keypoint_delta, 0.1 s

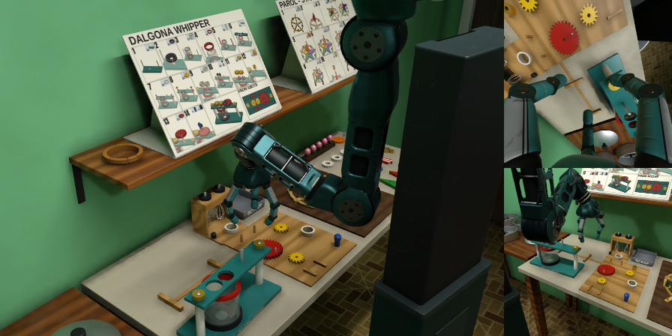R 2 712 1143, 0 100 -1, -10 -1 -100, 77, tips 0 -46 153, 41 23 153, -41 24 153. Base. Camera 1698, 0 45 89, 100 0 0

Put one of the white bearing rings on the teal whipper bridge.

R528518526504499493495501512t500505500i496497500m504497500
